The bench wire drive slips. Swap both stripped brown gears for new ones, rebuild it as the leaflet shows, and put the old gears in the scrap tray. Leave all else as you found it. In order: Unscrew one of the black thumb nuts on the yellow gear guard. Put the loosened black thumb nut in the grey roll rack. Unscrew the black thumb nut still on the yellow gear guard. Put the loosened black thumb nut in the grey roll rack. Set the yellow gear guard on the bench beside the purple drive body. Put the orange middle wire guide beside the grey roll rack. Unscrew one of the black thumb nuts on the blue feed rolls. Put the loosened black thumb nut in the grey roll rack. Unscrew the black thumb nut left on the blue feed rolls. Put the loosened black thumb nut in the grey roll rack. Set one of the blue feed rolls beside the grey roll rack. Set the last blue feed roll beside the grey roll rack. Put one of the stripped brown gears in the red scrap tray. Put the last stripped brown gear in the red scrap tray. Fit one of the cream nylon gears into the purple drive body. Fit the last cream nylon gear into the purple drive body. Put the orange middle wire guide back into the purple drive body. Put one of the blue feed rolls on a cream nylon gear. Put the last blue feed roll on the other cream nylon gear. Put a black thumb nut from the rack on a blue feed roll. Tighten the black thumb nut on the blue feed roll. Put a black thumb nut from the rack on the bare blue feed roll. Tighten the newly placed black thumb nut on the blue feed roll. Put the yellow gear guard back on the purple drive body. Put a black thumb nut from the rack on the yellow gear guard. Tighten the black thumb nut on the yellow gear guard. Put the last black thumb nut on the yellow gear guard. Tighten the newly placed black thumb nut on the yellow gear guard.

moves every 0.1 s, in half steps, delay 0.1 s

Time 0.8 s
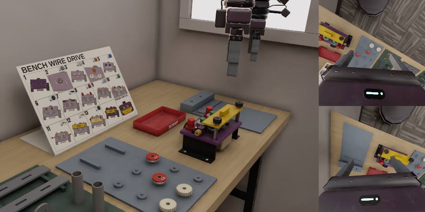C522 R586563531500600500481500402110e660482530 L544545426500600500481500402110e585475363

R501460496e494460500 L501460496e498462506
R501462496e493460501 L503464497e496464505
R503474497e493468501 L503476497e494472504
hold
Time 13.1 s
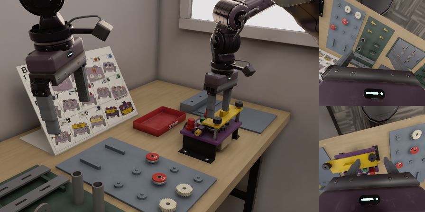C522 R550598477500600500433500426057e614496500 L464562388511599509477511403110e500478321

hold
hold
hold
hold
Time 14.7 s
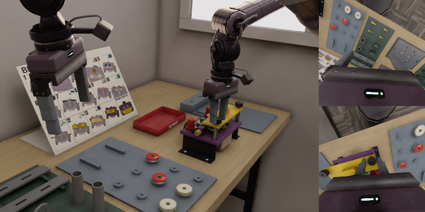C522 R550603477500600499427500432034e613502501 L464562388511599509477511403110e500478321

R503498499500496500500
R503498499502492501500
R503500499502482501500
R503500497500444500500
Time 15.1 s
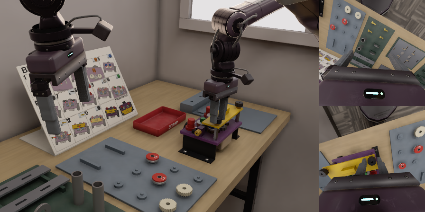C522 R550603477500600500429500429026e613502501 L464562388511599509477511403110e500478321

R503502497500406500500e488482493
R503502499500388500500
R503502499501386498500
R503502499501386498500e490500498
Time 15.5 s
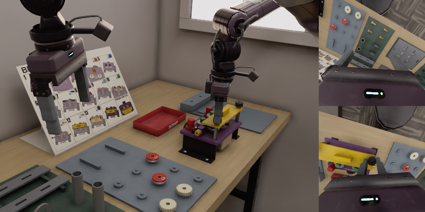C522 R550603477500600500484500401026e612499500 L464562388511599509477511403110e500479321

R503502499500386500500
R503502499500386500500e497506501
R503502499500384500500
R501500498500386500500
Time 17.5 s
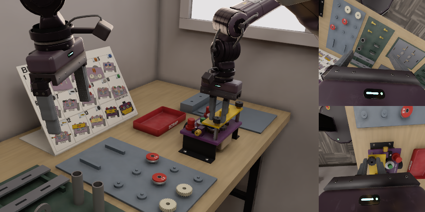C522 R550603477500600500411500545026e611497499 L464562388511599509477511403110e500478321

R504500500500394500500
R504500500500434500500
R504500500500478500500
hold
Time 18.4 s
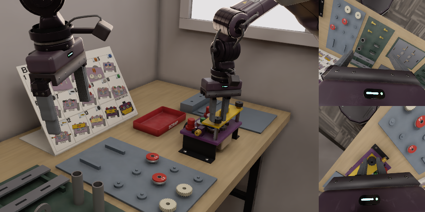C522 R550603477500600500403500475026e610494498 L464562388511599509477511403110e500478321

R500498500500554500500
R503498499500594500500
R503498499500608500500
R503498499500610500500
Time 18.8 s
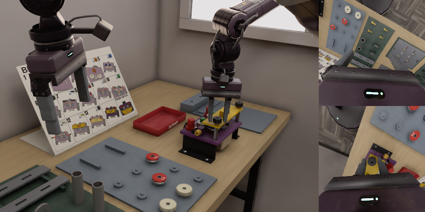C522 R550603477500600500404500527034e612499500 L464562388511599509477511403110e500478321

R503500499500612500500e501516503
R503500499500612500500
R503498499502612501500
R500498500502610501500
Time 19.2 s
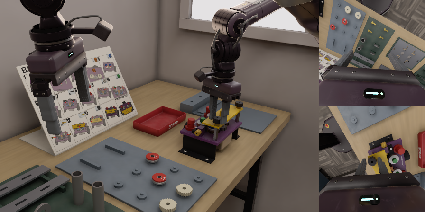C522 R550603477500600499448501585034e613501500 L464562388511599509477511403110e500479321

R502500501500610500500e497514501
R503500499500612500500
R503500499500610500500
R502500501500610500500
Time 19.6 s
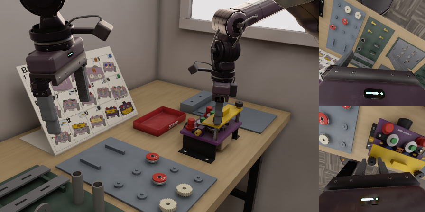C522 R550603477500600500531500595034e614505501 L464562388511599509477511403110e500479321

R502498501500612500500e499512502
R501498498500612500500
R501498498500610500500
R503500499500610500500e493504497
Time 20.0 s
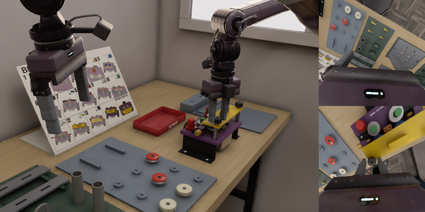C522 R550603477500600500592500539034e615508502 L464562388511599509477511403110e500478321

R503498499500612500500e489492496
R503498499500612500500
R503500499500610500500e497506501
R503500499500610500500e491494496
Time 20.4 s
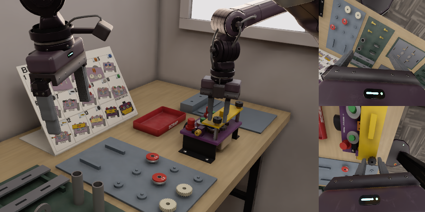C522 R550603477500600500589500455034e615509502 L464562388511599509477512403110e500479321

R501500498500612500500
R503498499500612500500e494508498
R503496499500610500500e494490500
R503498499500610500500
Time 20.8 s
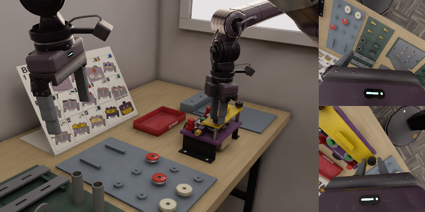C522 R550603477500600500525500403034e615509502 L464562388511599509477512403110e501479321

R503500499500612500500e497506501
R504502501500604500500
R502500501500564500500
hold
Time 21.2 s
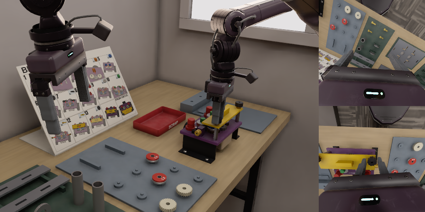C522 R550603477500600500445500417034e615510502 L464562388511599509477511403110e500478321

R503498499500502500500
hold
R503498499500500500486
R503498499500498500500
R503496499500496500500
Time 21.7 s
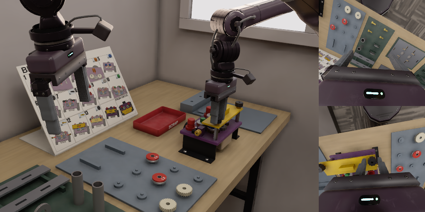C522 R550603477500600500437500422034e615510502 L464562388511599509477511403110e500478321

R503498497500492500500
R501500496500482500500
R503500499500444500500
R503500499500406500500
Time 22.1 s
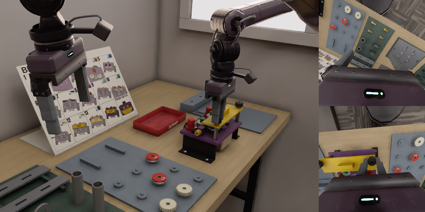C522 R550603477500600500448500414025e615510502 L464562388511599509477511403110e500478321

R503500499500392500500e492482499
R503500497500390500500
R501500498500388500500
R501500498500388500500
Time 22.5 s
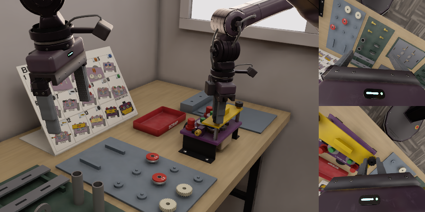C522 R550603477500600500528500404025e614507502 L464562388511599509477511403110e500477321

R501500498500390500500e487482495
R501500496500388500500
R501500498500388500500
R501500498500390500500e491484496
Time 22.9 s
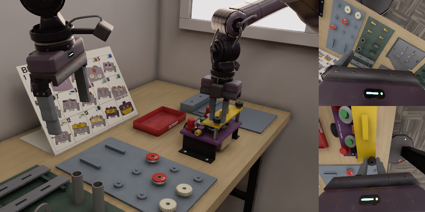C522 R550603477500600500591500459025e613504501 L464562388511599509477511403110e500478321

R501500498500390500500
R501498498500388500500
R501498498500388500500e488478493
R501498496500388500500
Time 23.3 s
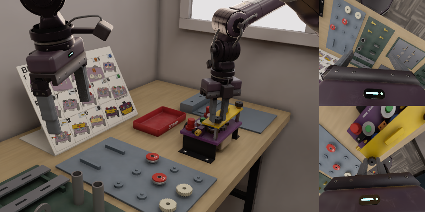C522 R550603477500600500591500542025e612500500 L464562388511599509477511403110e500478321

R501498496500388500500
R501498498500390500500e497502501
R501500498500390500500
R503500499499390502500e498502499
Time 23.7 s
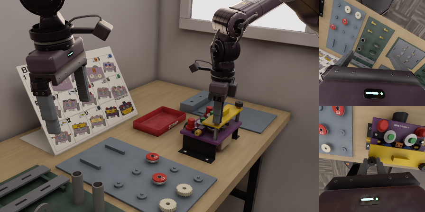C522 R550603477500600500527500596025e611497500 L464562388511599509477511403110e500478321

R503500499500388500500
R503500499500388500500e493500497
R503500499500388500500e496508500
R503498499498390499500
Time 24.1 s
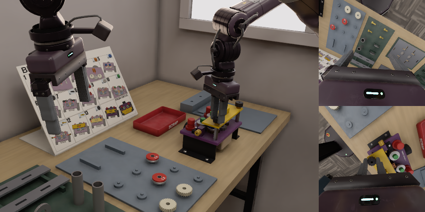C522 R550603477500600500436500577025e611497499 L464562388511599509477511403110e500478321

R503498499498390499500e496504500
R500498500500388500500
R502498501500388500500
R502498501500396500500
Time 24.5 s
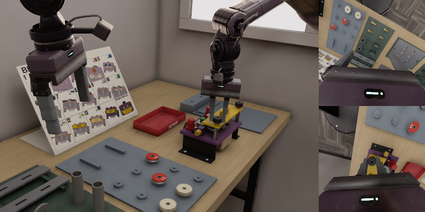C522 R550603477500600499400500502025e611496499 L464562388511599509477511403110e500477321

R502498501500436500500
hold
hold
R502498501502500501500
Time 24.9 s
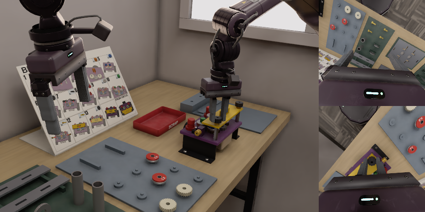C522 R550603477500600499403500474024e610495499 L464562388511599509477511403110e500477321

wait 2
R500498500500502500514
R500498500500504500510
R500498500502508501500
R500498500502518501500
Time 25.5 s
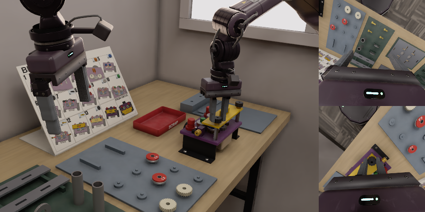C522 R550603477500600500403500476026e610495499 L464562388511599509477511403110e500477321

R503500497500554500500
R503500497500592500500
R504498500500608500500
R503498499500612500500
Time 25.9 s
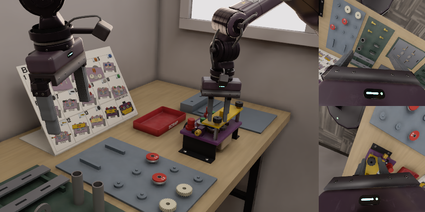C522 R550603477500600500401500516034e611497499 L464562388511599509477511403110e500477321

R503500499500612500500
R502500501500610500500e503516503
R502500501502610501500
R503498499502612501500
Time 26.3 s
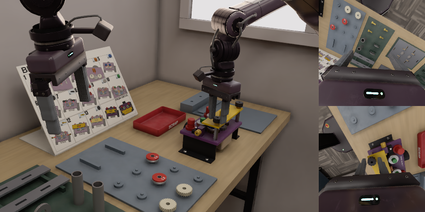C522 R550603477500600500457500590034e613503501 L464562388511599509477511403110e500478321

R503498497500612500500
R503498499500612500500e501512503
R503498499500610500500
R503500499500610500500
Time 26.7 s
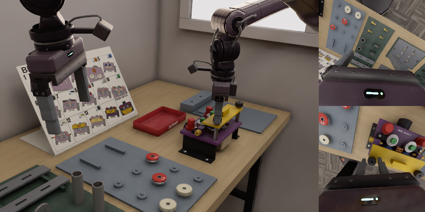C522 R550603477500600500541500591034e614506502 L464562388511599509477511403110e500477321

R503500499500612500500
R503498499502612501500e496512499
R502498501502610501500
R501498498500610500500e494494500
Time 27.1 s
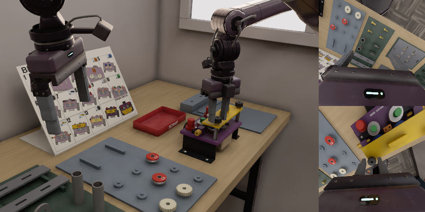C522 R550603477500600500596500529034e615509502 L464562388511599509477511403110e500479321

R501498498500612500500
R503500499500612500500e496504500
R504502500500612500500e494498498
R501500498500610500500e494494500
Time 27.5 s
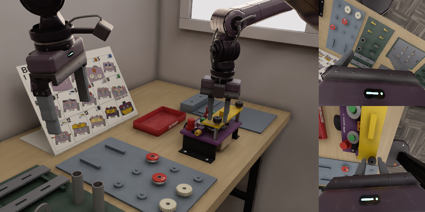C522 R550603477500600500590500456034e615509502 L464562388511599509477511403110e500477321

R503498497500610500500
R503498499500612500500e494500498
R503500499500612500500e494492500
R500496500500610500500
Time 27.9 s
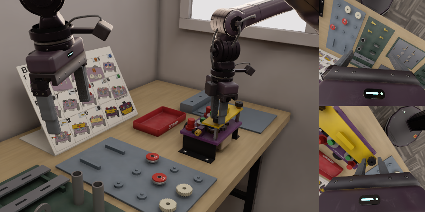C522 R550603477500600500514500401034e614508502 L464562388511599509477511403110e500477321

R502498501500610500500
R503502499500604500500e500512500
R503498499500564500500
R503496499500520500500
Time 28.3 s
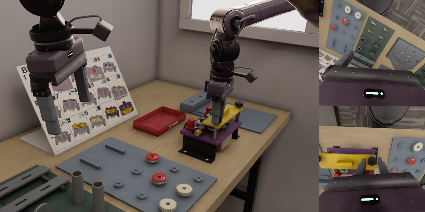C522 R550603477500600500445500417034e615510502 L464562388511599509477511403110e500477321

hold
hold
R501500498500498500486
R501500498500496500500
R503500499500492500500
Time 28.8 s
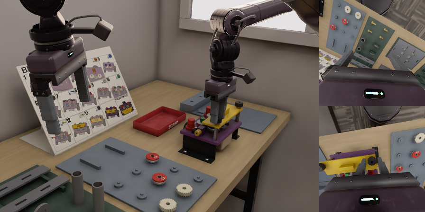C522 R550603477501600500438500422034e615510502 L464562388511599509477511403110e500478321

R503498499500482500500
R503498499499446502500
R501498498499408502500
R501498498500392500500e490482498
